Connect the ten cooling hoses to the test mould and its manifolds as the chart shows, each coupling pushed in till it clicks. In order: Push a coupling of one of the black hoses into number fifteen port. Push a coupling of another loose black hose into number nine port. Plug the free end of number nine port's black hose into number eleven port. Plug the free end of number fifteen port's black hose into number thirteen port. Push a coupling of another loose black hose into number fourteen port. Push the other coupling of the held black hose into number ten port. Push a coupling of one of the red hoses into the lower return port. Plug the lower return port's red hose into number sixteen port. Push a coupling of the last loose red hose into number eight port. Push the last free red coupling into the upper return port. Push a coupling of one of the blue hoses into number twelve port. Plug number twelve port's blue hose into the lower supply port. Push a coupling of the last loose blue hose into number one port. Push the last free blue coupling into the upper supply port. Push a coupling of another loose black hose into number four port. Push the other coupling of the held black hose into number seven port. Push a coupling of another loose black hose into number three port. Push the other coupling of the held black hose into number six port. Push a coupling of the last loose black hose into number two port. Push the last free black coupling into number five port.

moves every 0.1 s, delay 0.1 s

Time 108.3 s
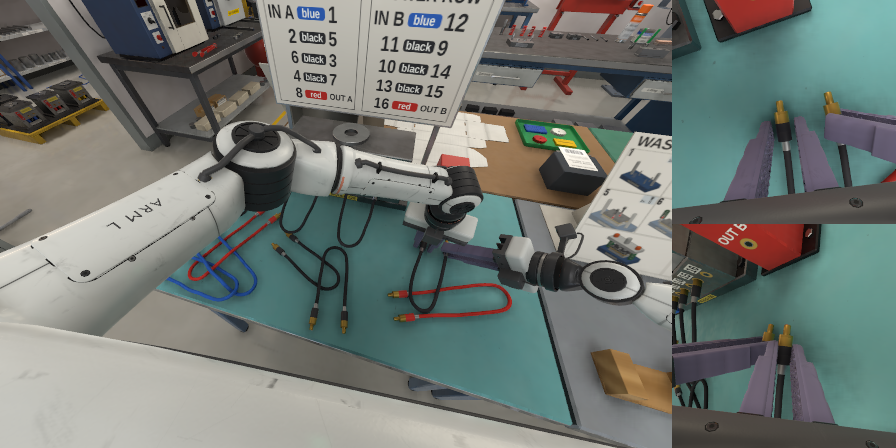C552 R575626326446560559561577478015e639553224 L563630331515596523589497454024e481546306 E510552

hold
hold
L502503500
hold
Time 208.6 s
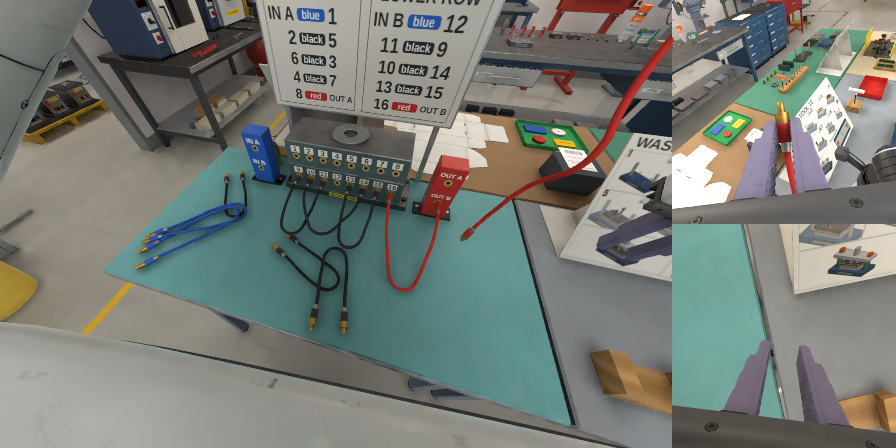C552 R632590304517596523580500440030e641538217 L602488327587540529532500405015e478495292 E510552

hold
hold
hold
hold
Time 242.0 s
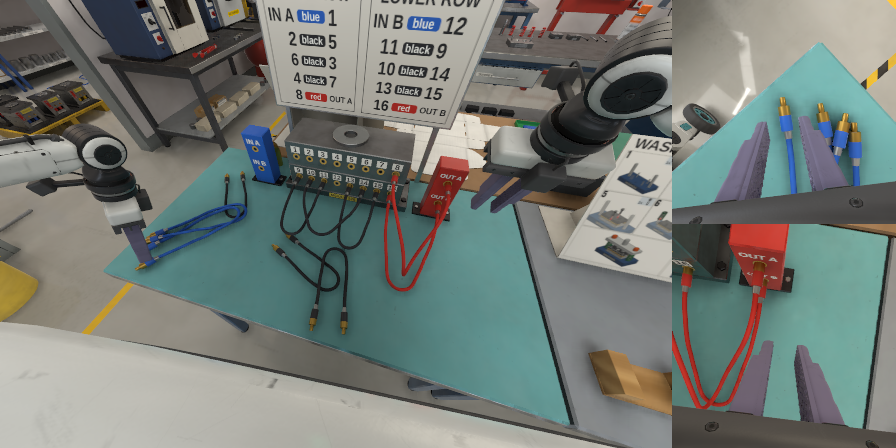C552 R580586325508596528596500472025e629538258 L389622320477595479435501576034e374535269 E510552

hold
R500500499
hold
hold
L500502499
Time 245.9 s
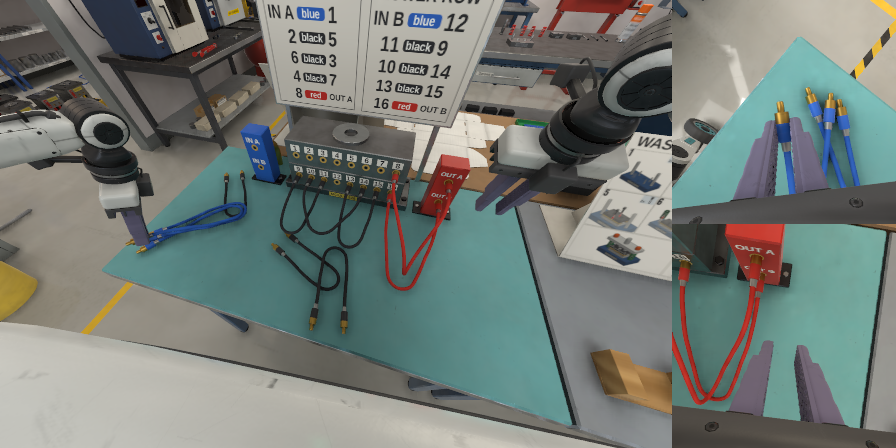C552 R580584324508596527596500471025e629537257 L395609326470594484452500588015e376533273 E510552

L516474514498513502500
L515474514499513502500
L515475514499514502500
L514476513499515502500
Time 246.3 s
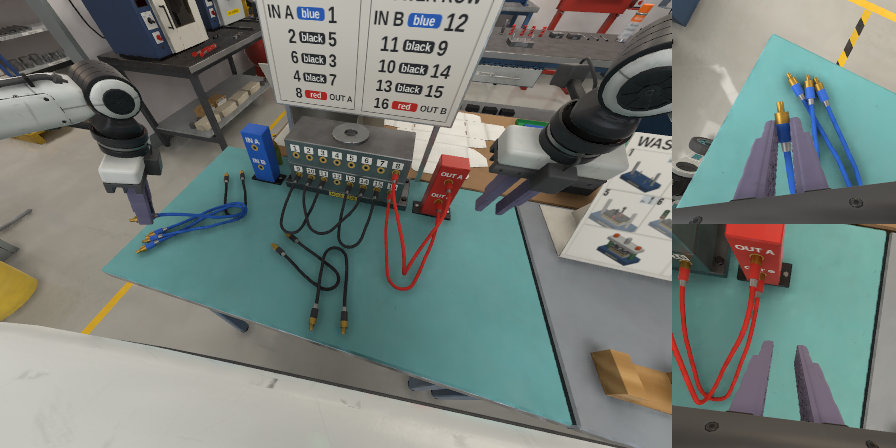C552 R580584324508596527596500471025e629537257 L402598332464593489472500596015e380529279 E510552

L512478513499515503500e509488511
L511480512500516504500
L510481511500517504500
L510483510500517504500
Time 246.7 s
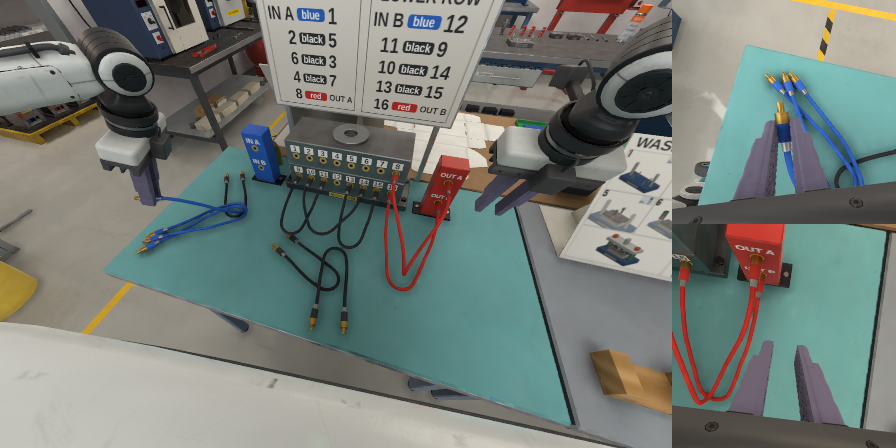C552 R580585324508596527596500472025e629538257 L407589337458591498496500600015e383525283 E510552

L510483511500517504500
L511482511500517504500
L511482510501518504500
L510482510501518504500
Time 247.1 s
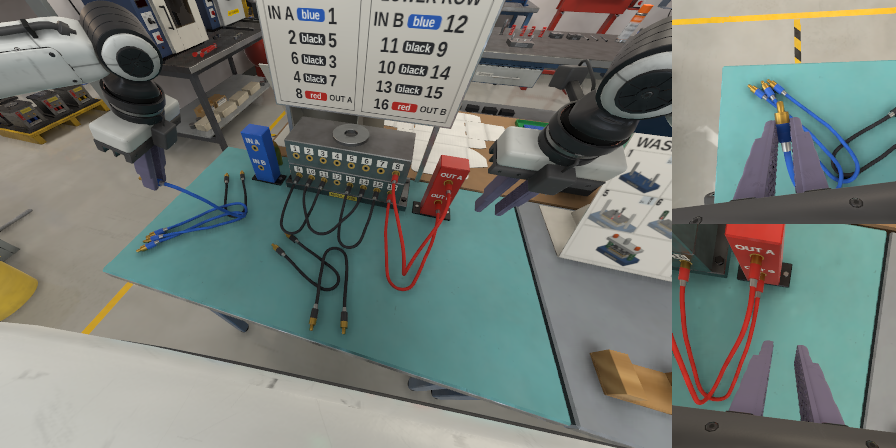C552 R580585324508596527596500472025e629538257 L411581342453588511523500597015e386522285 E510552

L510482510501517504500e502490500
L510482511501517503500
L510482511502518503500
L510482510502518504500
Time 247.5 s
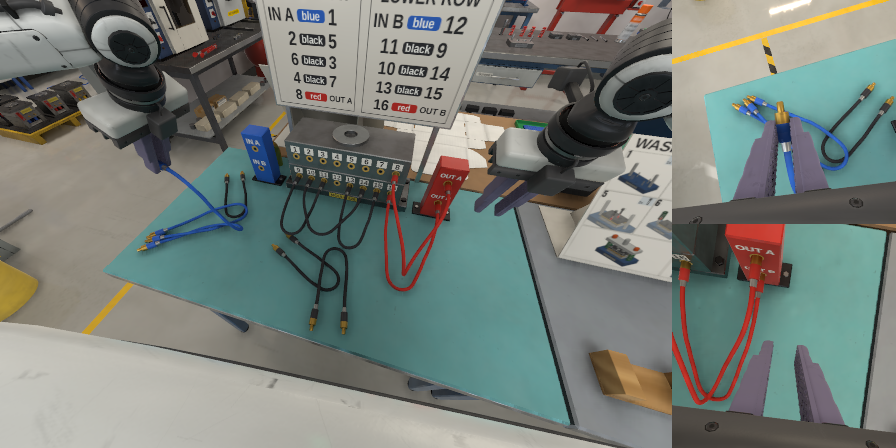C552 R580585324508596527596500471025e629538257 L415574346454585525548500588015e386520285 E510552

L508481509503517504500
L506480507503517503500
L501479504503517503500
L498477502504517504500
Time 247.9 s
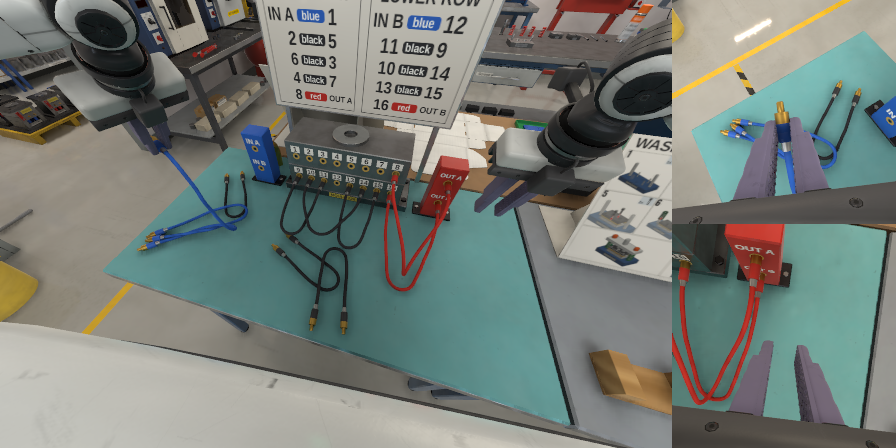C552 R580585324508596527596500472025e629538257 L418565349458581541570500572015e384519281 E510552

L495475500504517504500
L493474498504517504500
L493473498505517503500
L492472499505517503500
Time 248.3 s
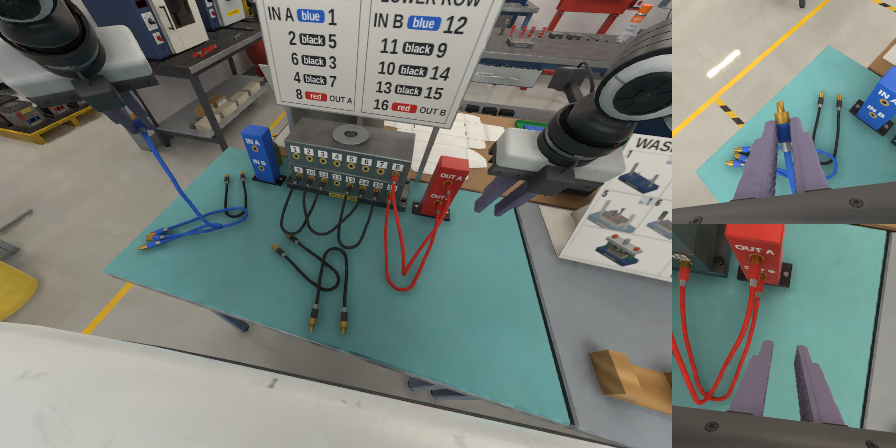C552 R580585324508596527596500472025e629538257 L415554349467575557586500551015e377522272 E510552

L492472499505516503500
L493473499505516502500
L494477499505515502500
L494481499504513501500
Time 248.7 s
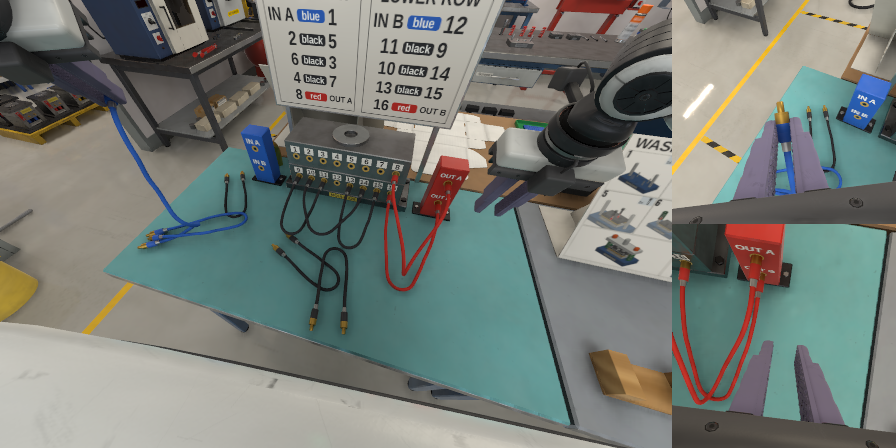C552 R580585324508596527596500472025e629538257 L412542349480569569596500528015e372528262 E510552

L496487499503509501500
L499492499502505500500
L500496500501502500500
hold
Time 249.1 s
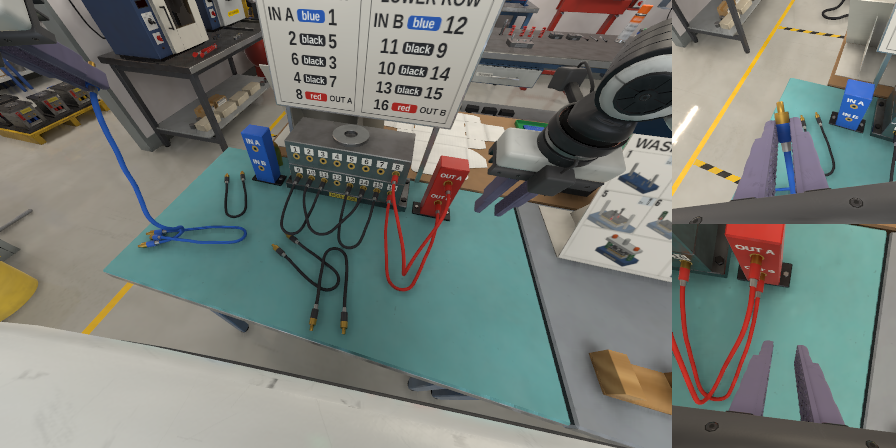C552 R580585324508596527596500471025e629538257 L411538348486567573598500519015e370531259 E510552

hold
hold
L499498500500501500500
L499495499501503500500
L497491499502505500500
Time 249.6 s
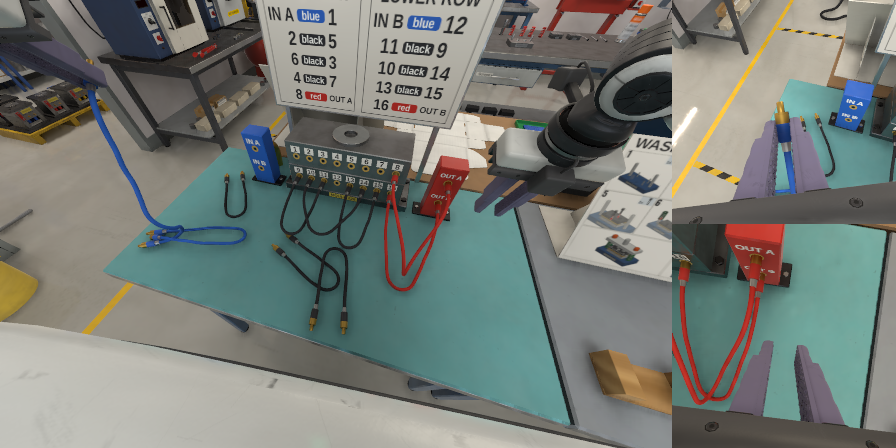C552 R580585324508596527596500472025e629538257 L411537348487566574599500517015e370532258 E510552

L496486498503506501500
L494483498504508501500
L494481499505509500500
L494480499505509500500
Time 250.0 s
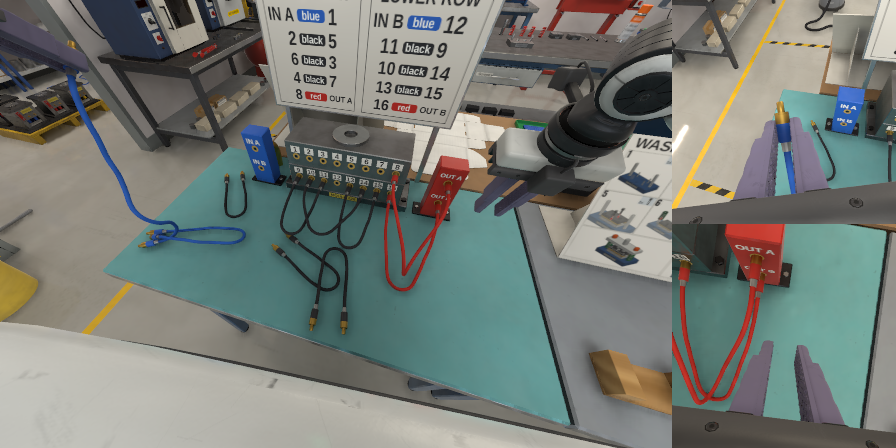C552 R580585324508596527596500472025e629538257 L408530348496562578600500505015e369535254 E510552

L495480498504509500500
L495481498504509500500
L495480499505509500500
L496480499505509500500
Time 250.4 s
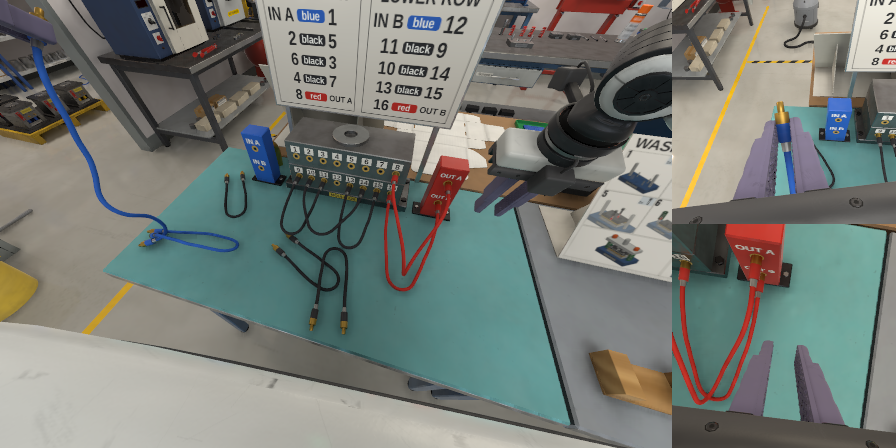C552 R580585324508596527596500472025e629538257 L406521347507557582600500491015e368537251 E510552

L496480498505509499500
L497480498505508499500
L498479499505508499500
L499479499504509499500
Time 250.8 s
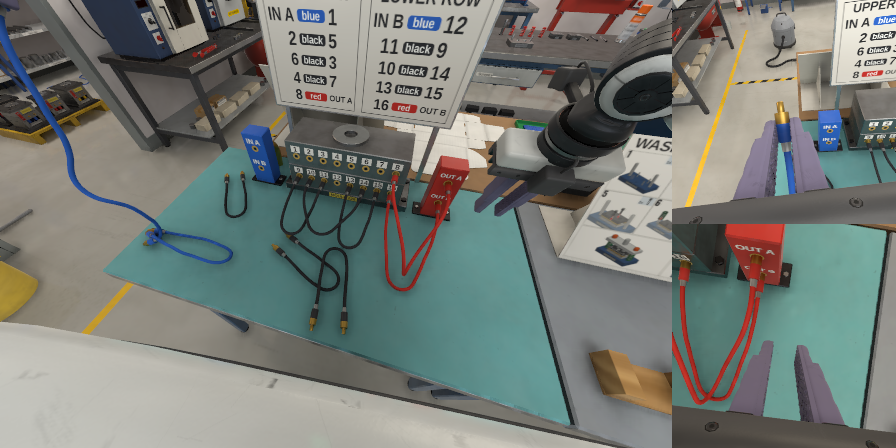C552 R580585324508596527596500472025e629538257 L405512346519550584598500478015e368538251 E510552

L499480499504509499500
L499482499504508499500
L499484499504506499500
L499489499503504499500
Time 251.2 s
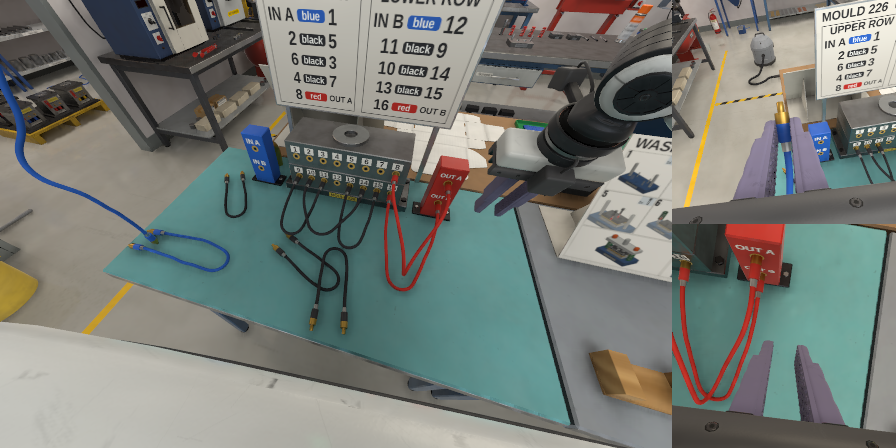C552 R580585324508596527596500472025e629538257 L404504346530545584594500466015e369536251 E510552

L500494500
L500497500501501500500
hold
hold
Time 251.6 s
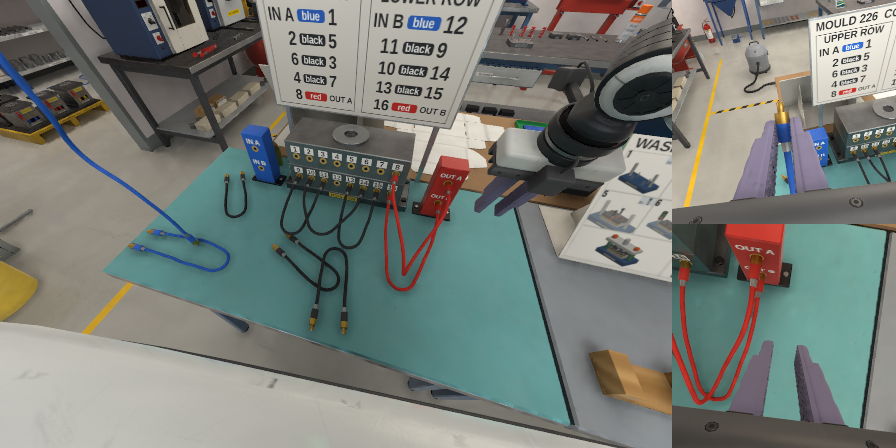C552 R580585324508596527596500472025e629538257 L404503346532544584593500464015e368536251 E510552

hold
hold
hold
hold
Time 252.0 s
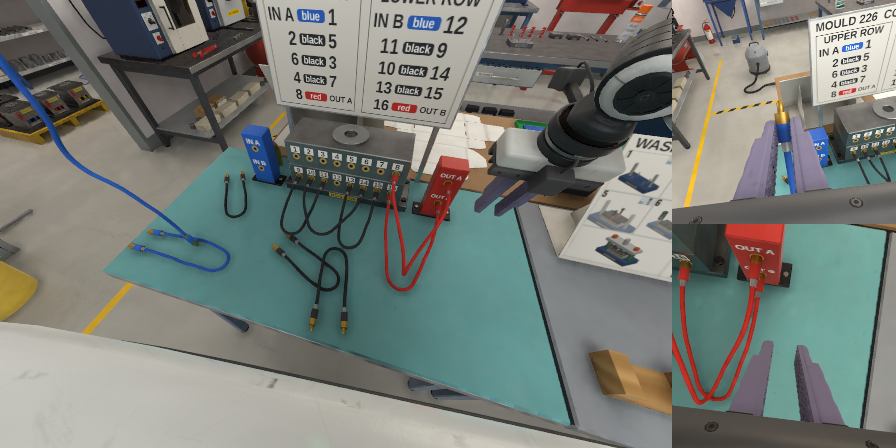C552 R580585324508596527596500472025e629538257 L404503346532544584593500464015e368536251 E510552

hold
hold
hold
hold
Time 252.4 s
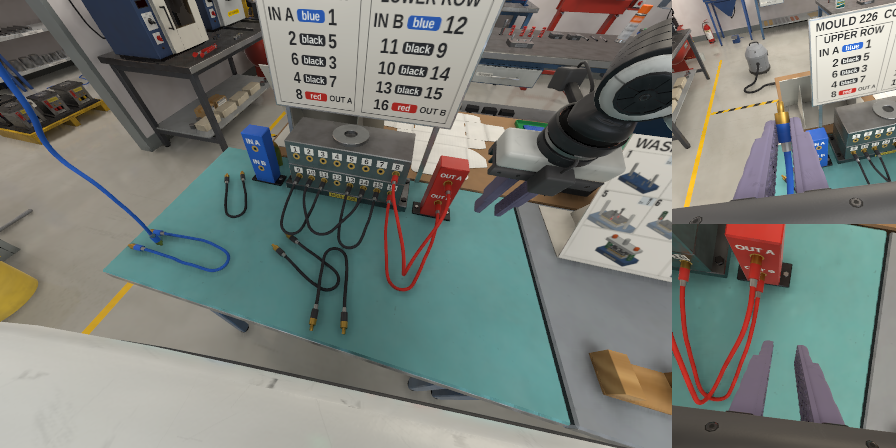C552 R580585324508596527596500472025e629538257 L404503346532544584593500464015e369536251 E510552

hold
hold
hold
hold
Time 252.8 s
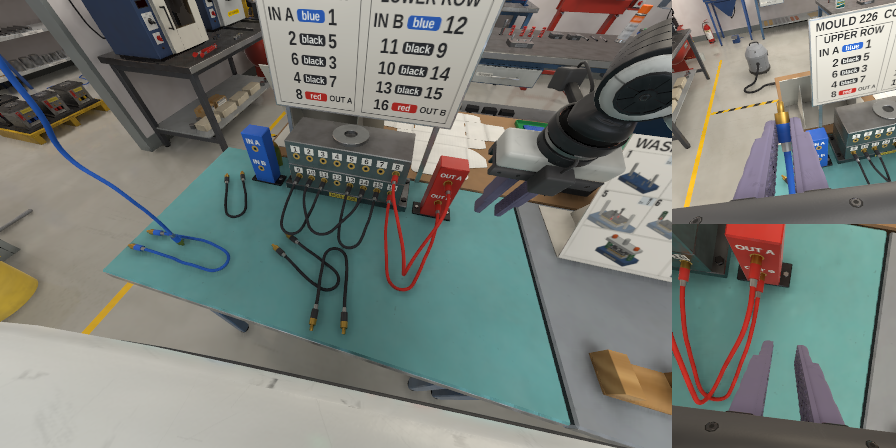C552 R580585324508596527596500472025e629538257 L404503346532544584593500464015e369536251 E510552

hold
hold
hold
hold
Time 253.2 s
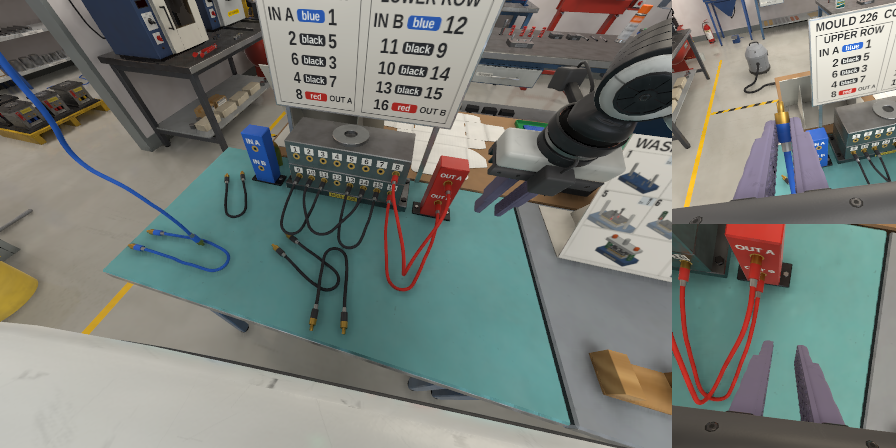C552 R580585324508596527596500472025e629538257 L404503346532544584593500464015e368536251 E510552

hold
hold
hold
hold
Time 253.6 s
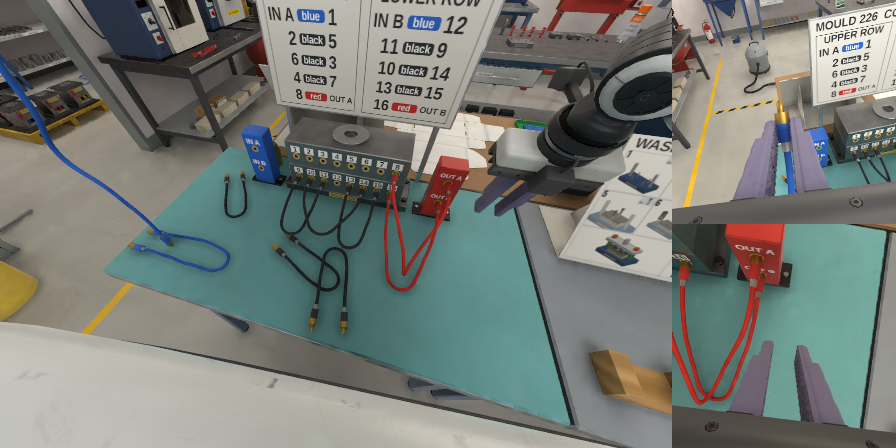C552 R580585324508596527596500472025e629538257 L404503346532544584593500464015e369536251 E510552

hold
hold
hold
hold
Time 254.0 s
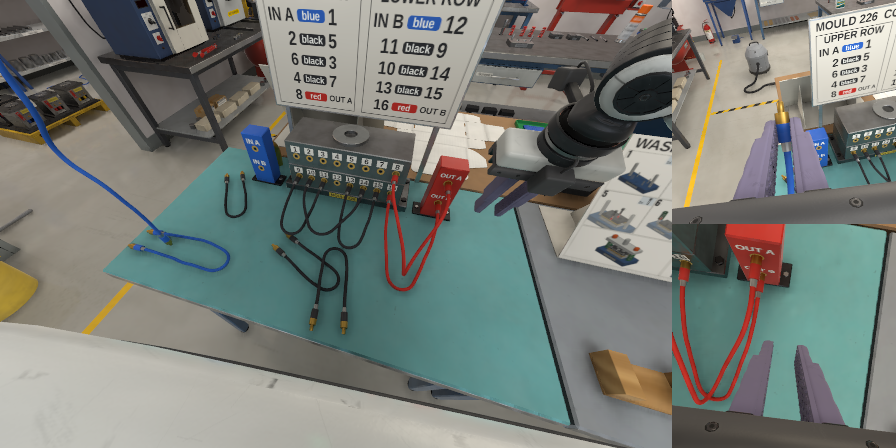C552 R580585324508596527596500472025e629538257 L404503346532544584593500464015e369536251 E510552

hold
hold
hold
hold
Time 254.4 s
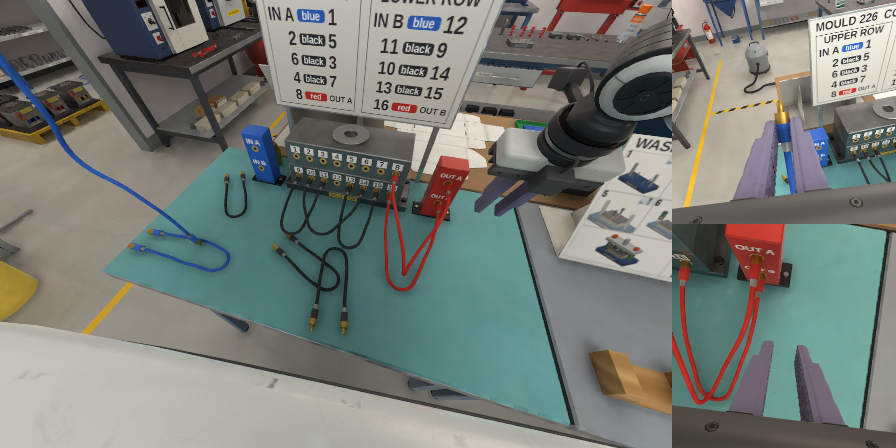C552 R580585324508596527596500472025e629538257 L404503346532544584593500464015e368536251 E510552

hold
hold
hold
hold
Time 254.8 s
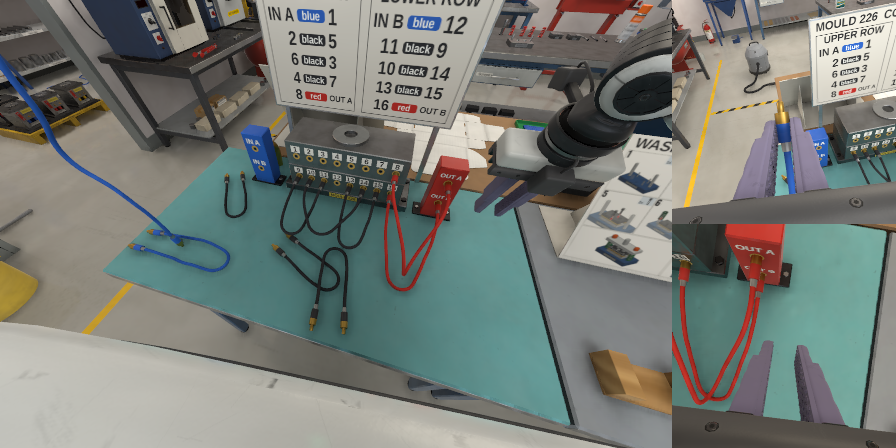C552 R580585324508596527596500472025e629538257 L404503346532544584593500464015e369536251 E510552

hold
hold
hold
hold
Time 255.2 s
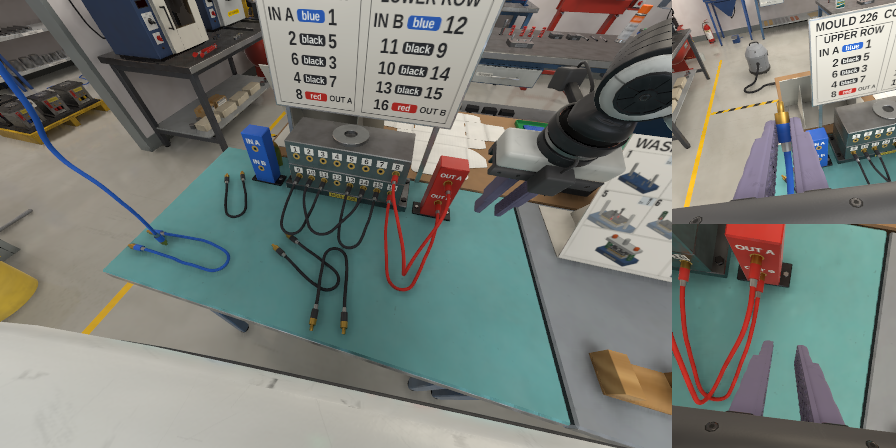C552 R580585324508596527596500472025e629538257 L404503346532544584593500464015e369536251 E510552

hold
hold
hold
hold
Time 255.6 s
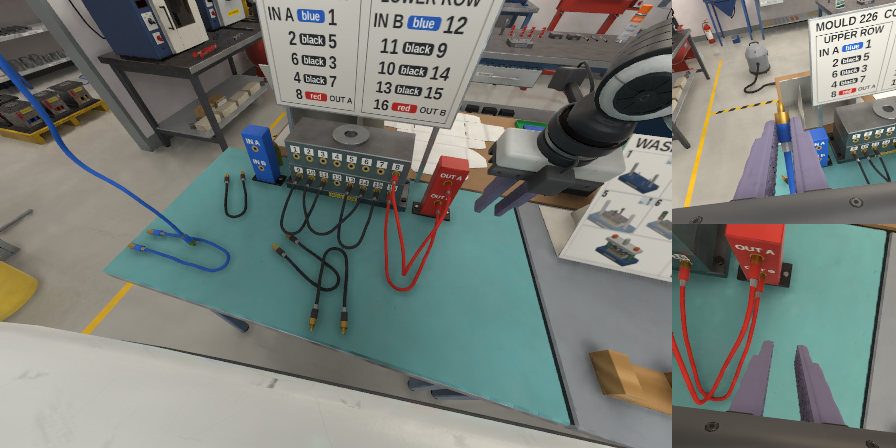C552 R580585324508596527596500472025e629538257 L404503346532544584593500464015e368536251 E510552

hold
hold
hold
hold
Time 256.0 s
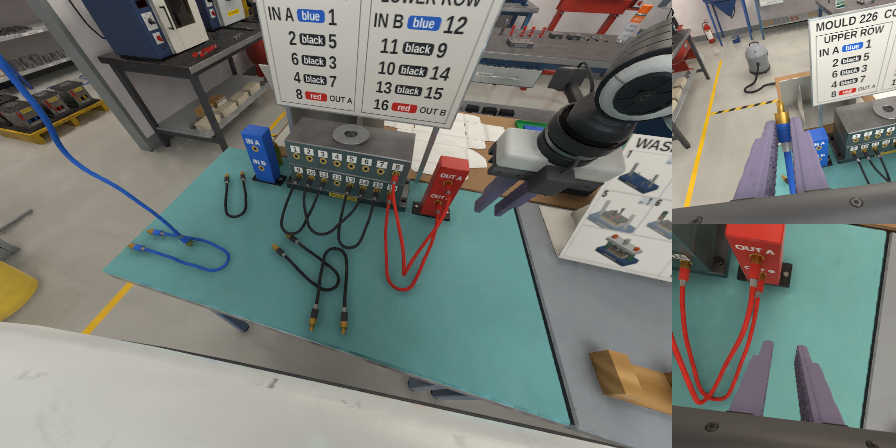C552 R580585324508596527596500472025e629538257 L404503346532544584593500464015e369536251 E510552

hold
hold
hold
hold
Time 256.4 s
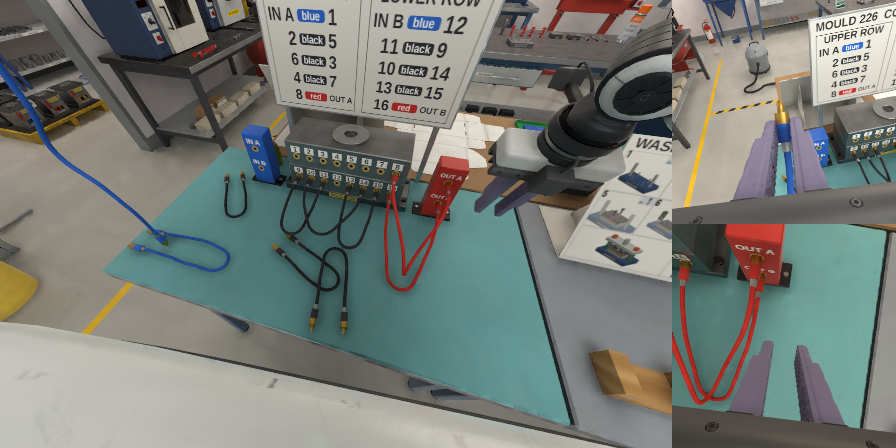C552 R580585324508596527596500472025e629538257 L404503346532544584593500464015e369536251 E510552

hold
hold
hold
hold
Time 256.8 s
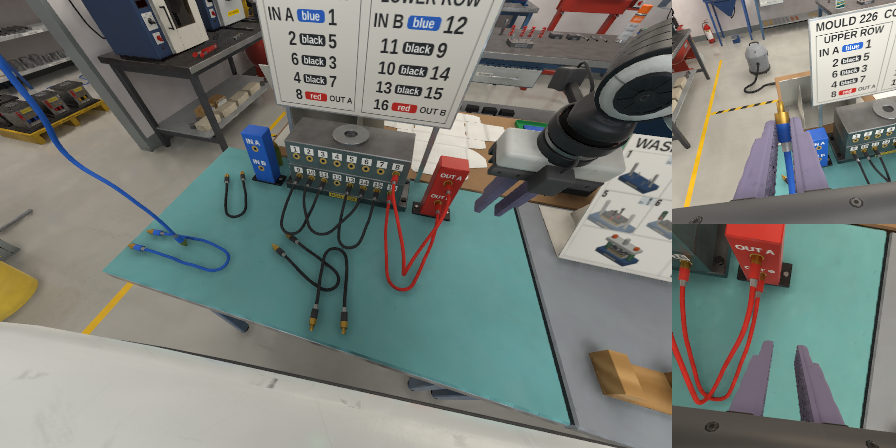C552 R580585324508596527596500472025e629538257 L404503346532544584593500464015e369536251 E510552

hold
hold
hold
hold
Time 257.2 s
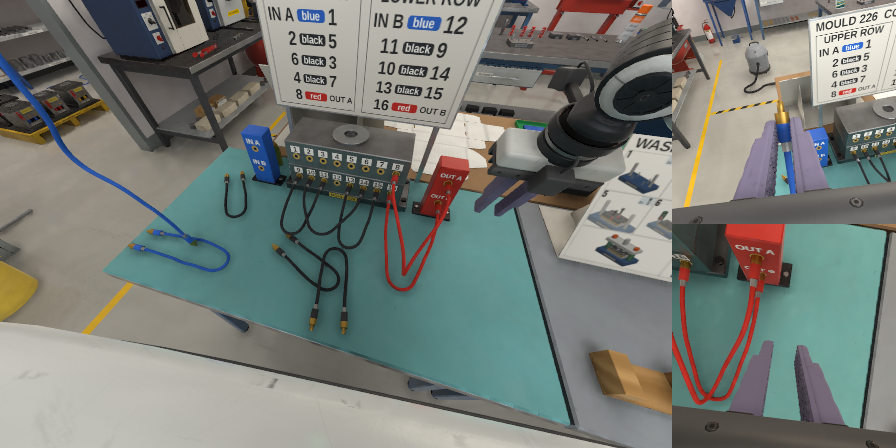C552 R580585324508596527596500472025e629538257 L404503346532544584593500464015e369536251 E510552

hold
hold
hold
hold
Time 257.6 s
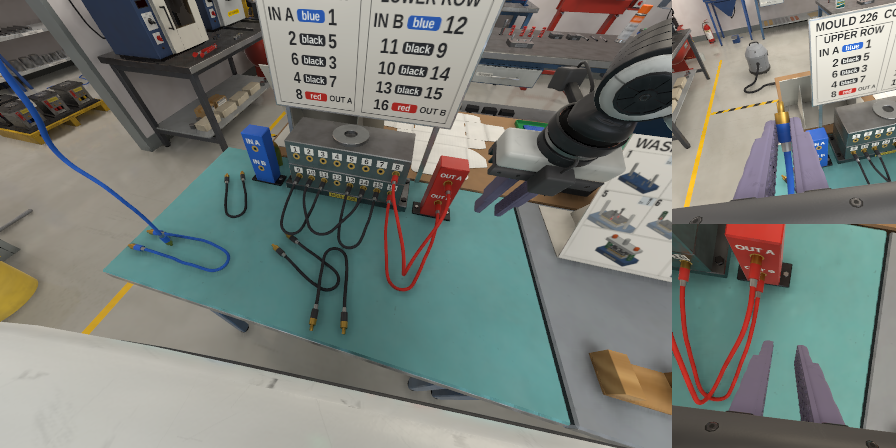C552 R580585324508596527596500472025e629538257 L404503346532544584593500464015e369536251 E510552

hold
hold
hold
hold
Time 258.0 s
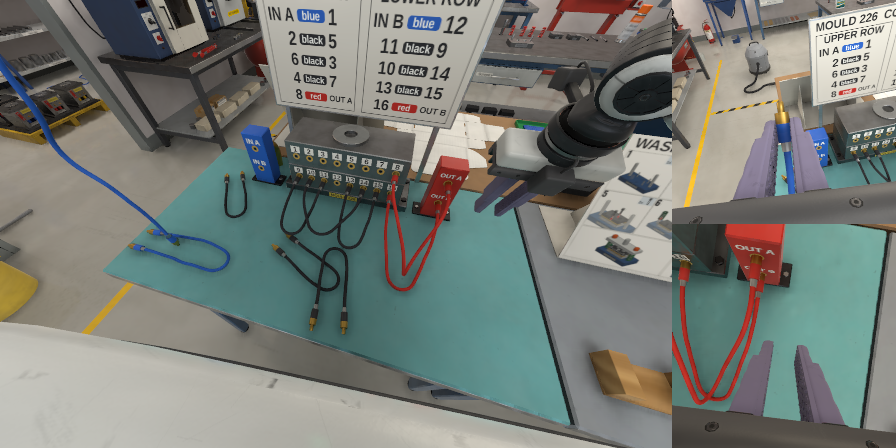C552 R580585324508596527596500472025e629538257 L404503346532544584593500464015e369536251 E510552

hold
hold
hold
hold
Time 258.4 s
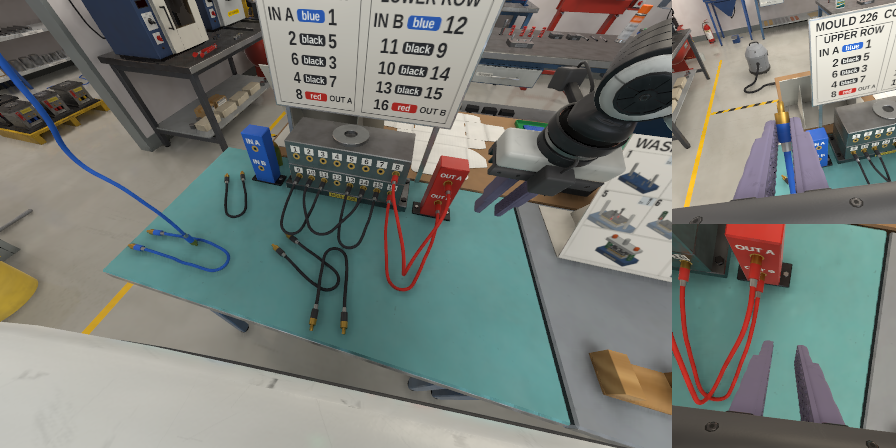C552 R580585324508596527596500472025e629538257 L404503346532544584593500464015e369536251 E510552

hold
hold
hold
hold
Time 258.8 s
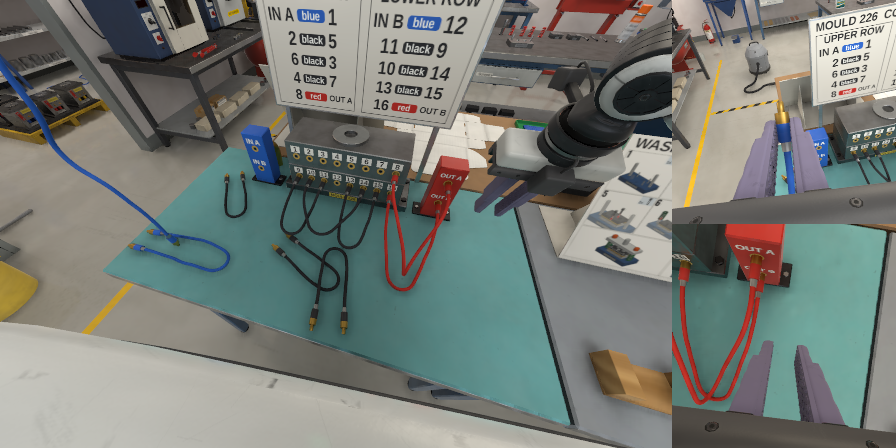C552 R580585324508596527596500472025e629538257 L404503346532544584593500464015e369536251 E510552

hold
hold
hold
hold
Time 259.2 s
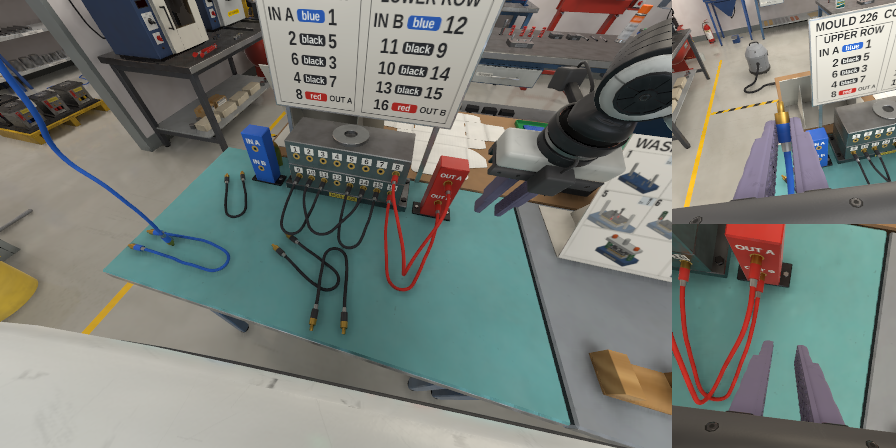C552 R580585324508596527596500472025e629538257 L404503346532544584593500464015e369536251 E510552

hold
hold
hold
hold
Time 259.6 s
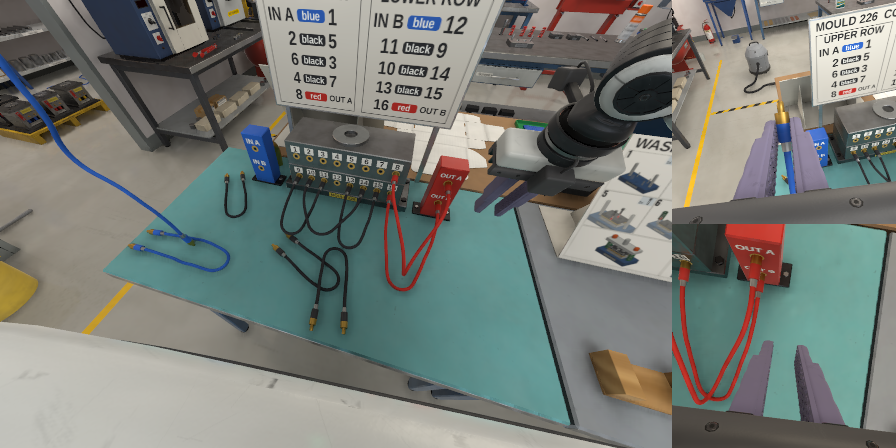C552 R580585324508596527596500472025e629538257 L404503346532544584593500464015e369536251 E510552

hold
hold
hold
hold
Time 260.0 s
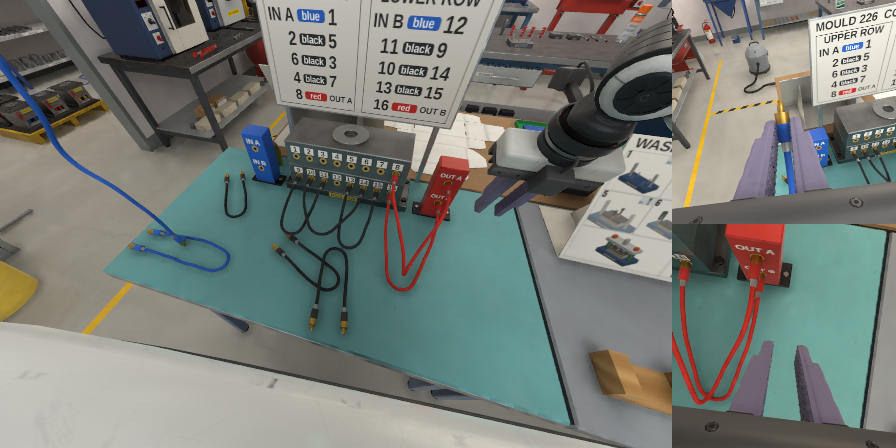C552 R580585324508596527596500472025e629538257 L404503346532544584593500464015e369536251 E510552

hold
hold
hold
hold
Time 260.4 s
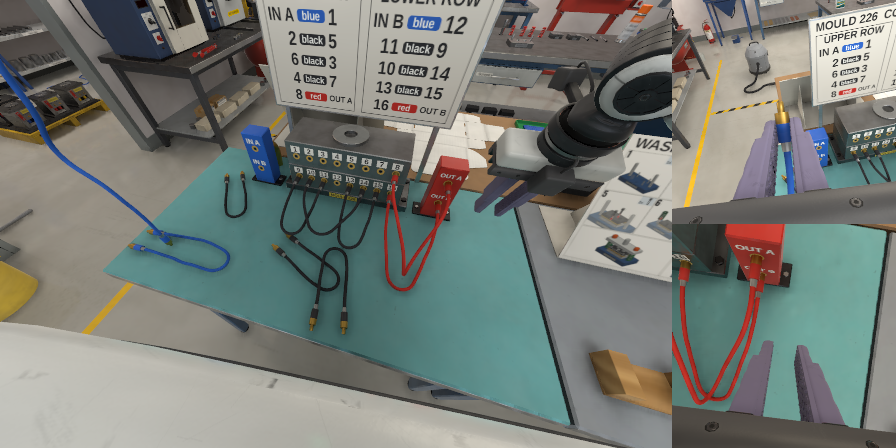C552 R580585324508596527596500472025e629538257 L404503346532544584593500464015e369536251 E510552

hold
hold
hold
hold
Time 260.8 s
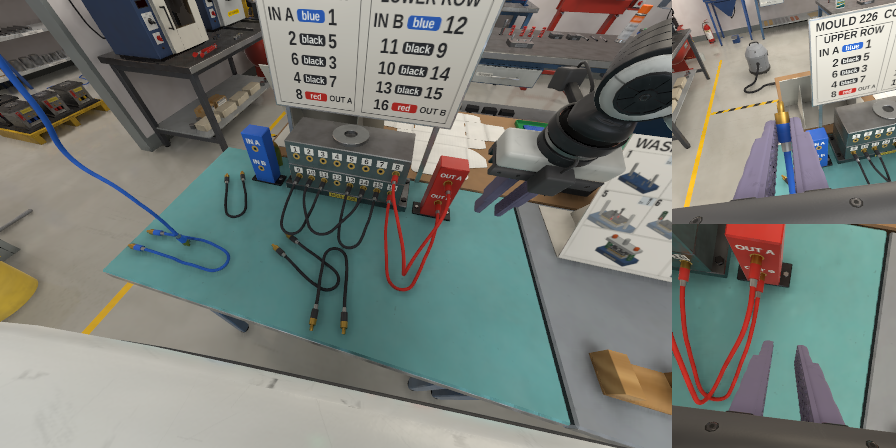C552 R580585324508596527596500472025e629538257 L404503346532544584593500464015e369536251 E510552

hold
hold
L499498503
L497496506
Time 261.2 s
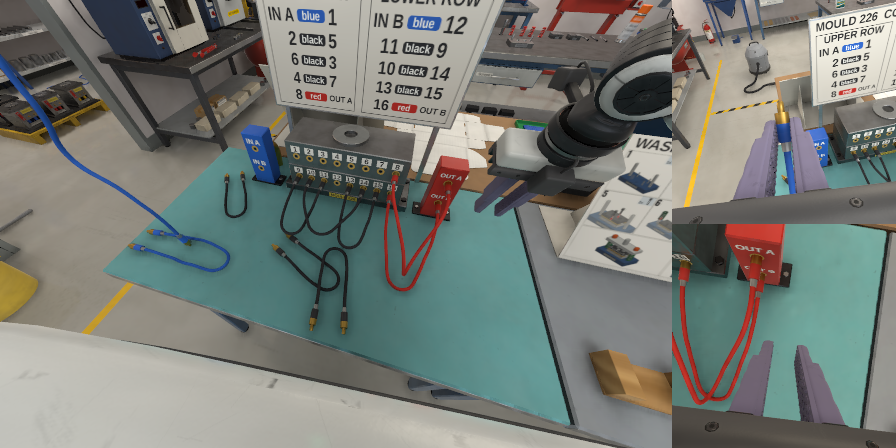C552 R580585324508596527596500472025e629538257 L404502346532544584593500464015e369536252 E510552

L494493511
L491491516
L489491521500501500500
L488493525
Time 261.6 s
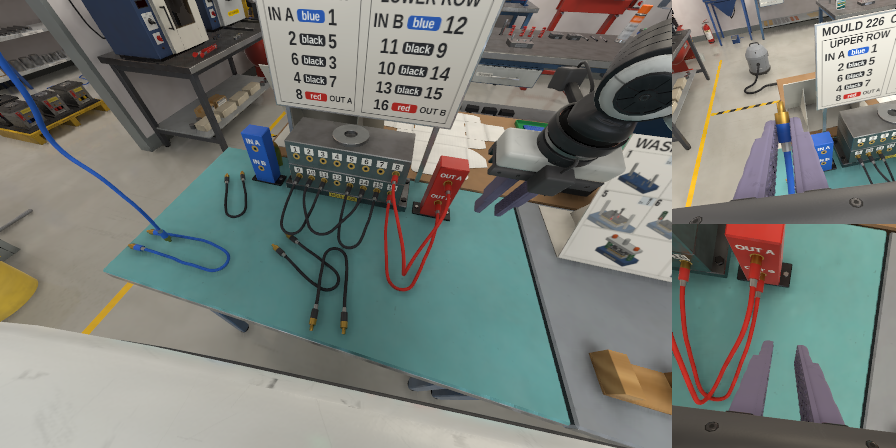C552 R580585324508596527596500472025e629538257 L400499353533544583593500463015e370531256 E510552

L489497526500501500500
L490501525500501500500
L493506522500501500500
L496511517500502500500
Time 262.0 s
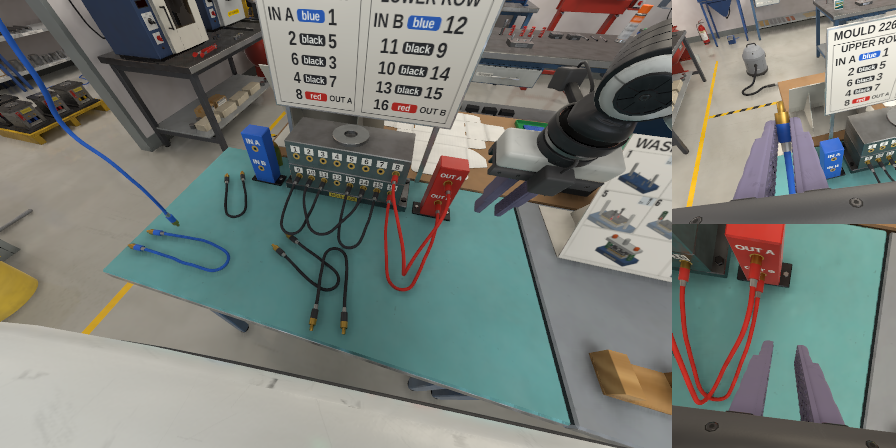C552 R580585324508596527596500472025e629538257 L396499364535545582592499461015e372527261 E510552

L503515511499503501500
L509519504498503501500
L515521498498504501500
L518521494497504502500
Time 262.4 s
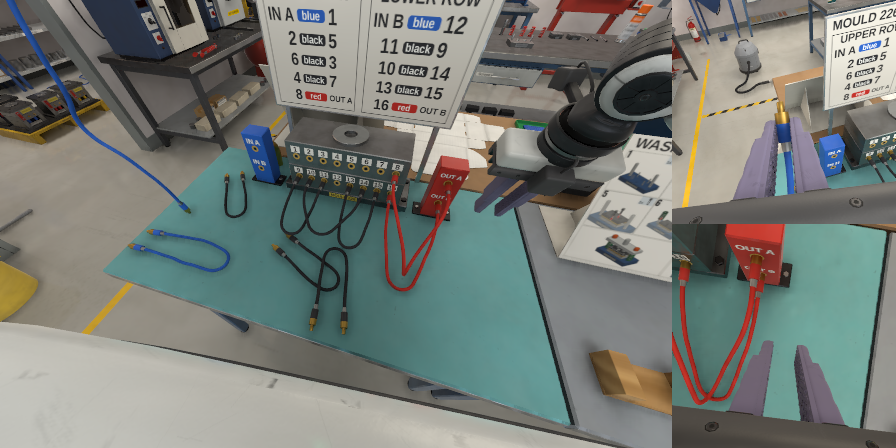C552 R580585324508596527596500472025e629538257 L400507366539547579590500456015e371529260 E510552

L522520492496504502500
L525518491496505502500
L525518491496505502500
L524518492496505502500
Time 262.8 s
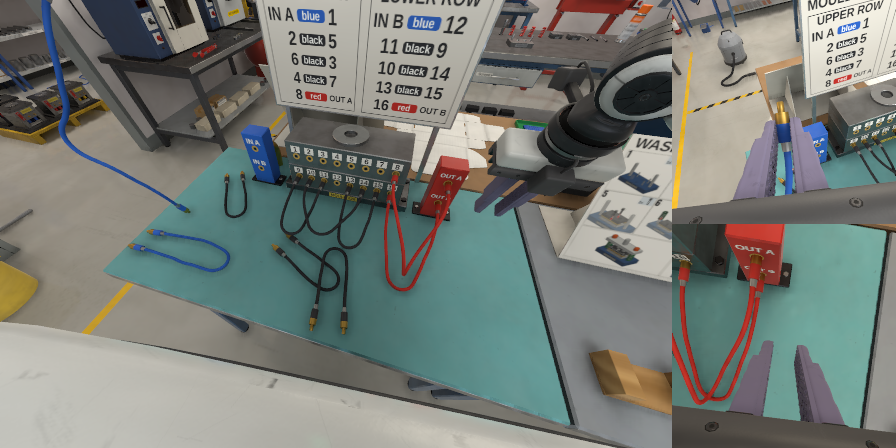C552 R580585324508596527596500471025e629538257 L410516363542552574587500451015e370531259 E510552

L525518493496504502500
L526518493496504502500
L526518492496503502500
L524519492495502502500
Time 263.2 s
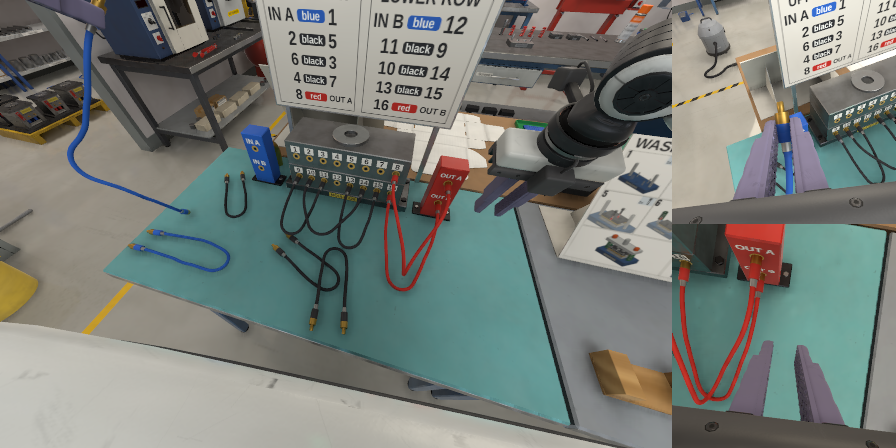C552 R580585324508596527596500471025e629538257 L421524360544558569584500446015e370532259 E510552

L523521493495502503500
L523522494496502503500
L523522494496502503500
L522522494495501503500
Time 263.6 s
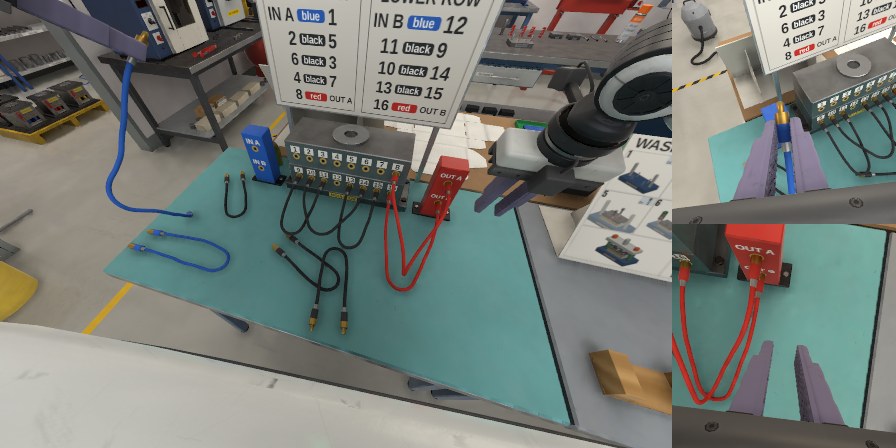C552 R580585324508596527596500472025e629538257 L431533357543564564583500444015e371532260 E510552

L522522495495501503500
L523522495496501503500
L523521494496501503500e503494506
L522521494495501502500
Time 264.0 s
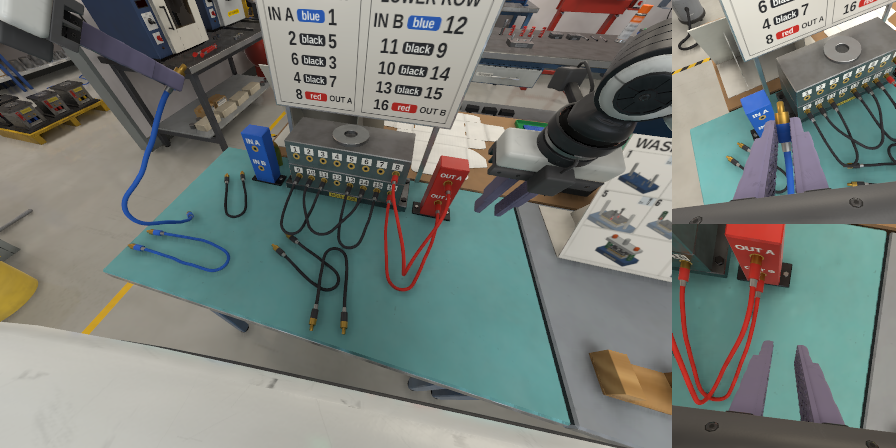C552 R580585324508596527596500472025e629538257 L441543354540571558582500443015e372530263 E510552

L521520495496502502500
L520521496496502503500
L513513498
hold
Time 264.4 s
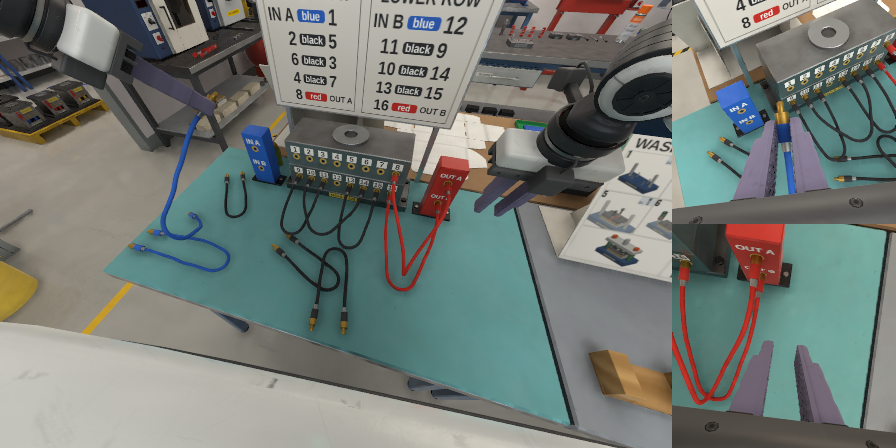C552 R580585324508596527596500471025e629538257 L449551353539575554581500442015e374528267 E510552

hold
hold
hold
hold
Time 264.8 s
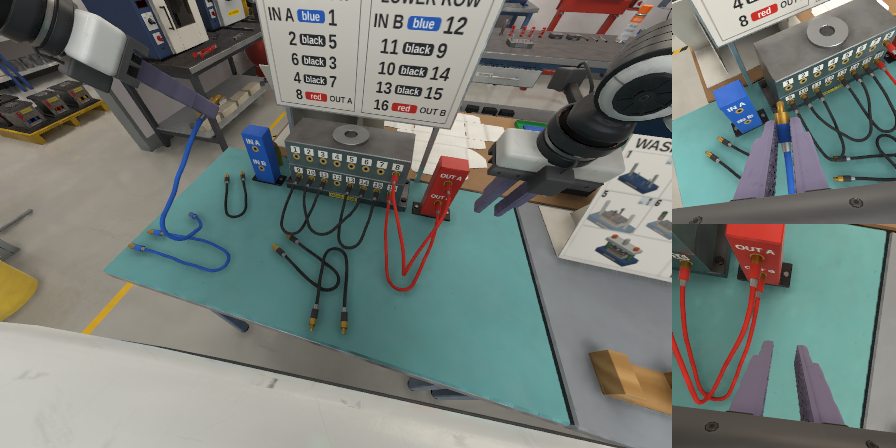C552 R580585324508596527596500472025e629538257 L449551353539575554581500441015e374528267 E510552

L509509498498500501500
L518518497496500503500
L522522497496499504500
L522522497496499503500
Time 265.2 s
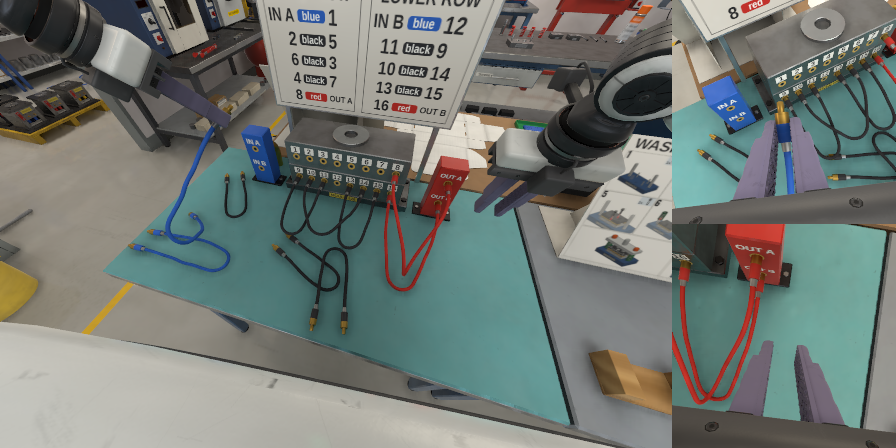C552 R580585324508596527596500471025e629538257 L455558352536578551581500442015e376527272 E510552

L522522497496499502500e511491516
L521523498496498502500
L520522499496497503500
L520523498495497503500
